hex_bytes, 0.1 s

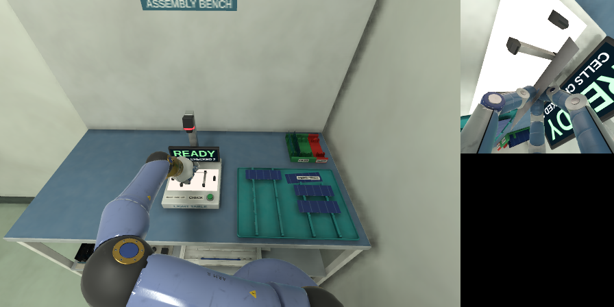R -154 648 531, 19 81 56, 1 -57 82, 1, tips 0 -10 147, 7 4 147, -7 4 146. Base. Head 0 46. Camera 737, 0 72 70, 100 0 0

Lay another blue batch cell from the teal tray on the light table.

7F77F4805800800800F798007E58028138038027ED803802800800800800800
